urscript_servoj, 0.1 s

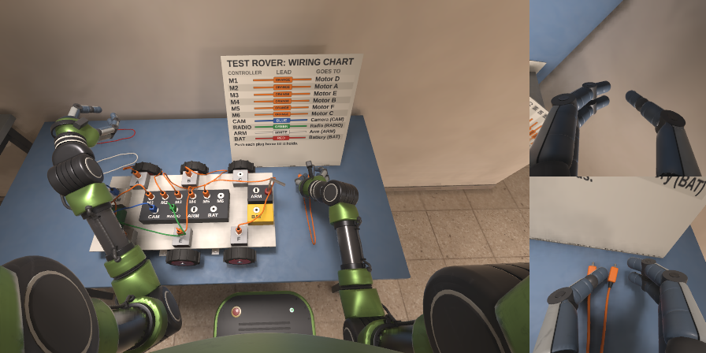R joints -1 -10 105 33 -62 55, 561 -183 851, 75 -16 -64, 7 -95 32, 27, tips 0 -23 145, 12 22 147, -12 22 146. L joints 30 0 122 9 -30 -143, 609 429 1121, 90 -7 -43, 33 75 58, 21, tips 0 20 145, 12 -18 147, -12 -19 146. Torso joints 658. Base. Head -1 60. Camera 99 -1 1647, 50 -1 -87, -3 -100 0
servoj([-0.0187, -0.1728, 1.8334, 0.5745, -1.0771, 0.9574]) # right
rq_move(200) # right
set_thumb([0.000, -0.023, 0.145]) # right
set_index([0.012, 0.022, 0.147]) # right
set_middle([-0.012, 0.022, 0.146]) # right
servoj([0.5154, -0.0018, 2.1351, 0.1523, -0.5221, -2.4971]) # left
rq_move(213) # left
set_thumb([0.000, 0.020, 0.145]) # left
set_index([0.012, -0.018, 0.147]) # left
set_middle([-0.012, -0.019, 0.146]) # left
set_torso([0.658])
set_base([0.000, 0.000, 0.0000])
set_head([-0.0260, 1.0473])

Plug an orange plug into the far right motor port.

servoj([-0.0107, -0.1737, 1.7640, 0.6026, -1.0199, 0.9061]) # right
rq_move(221) # right
set_thumb([0.000, -0.020, 0.144]) # right
set_index([0.012, 0.019, 0.146]) # right
set_middle([-0.012, 0.020, 0.145]) # right
rq_move(212) # left
set_base([0.000, 0.000, 0.0001])
